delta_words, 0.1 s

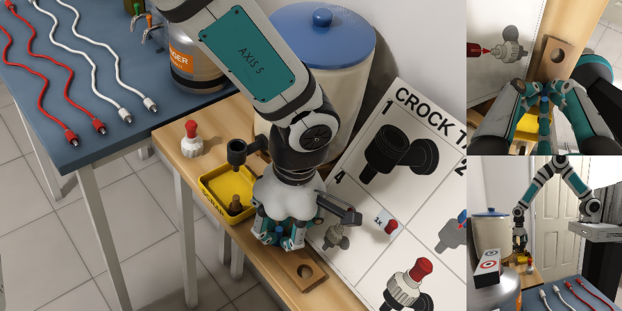R 99 656 432, -1 100 0, -100 -1 1, 21, tips 0 -18 146, 18 -6 147, 11 15 147, -11 15 147, -18 -6 147. Camera 701, 2 74 67, 100 -3 0

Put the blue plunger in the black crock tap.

R up 1 close 6t500504500i495502497m497495498r504495498l506502497
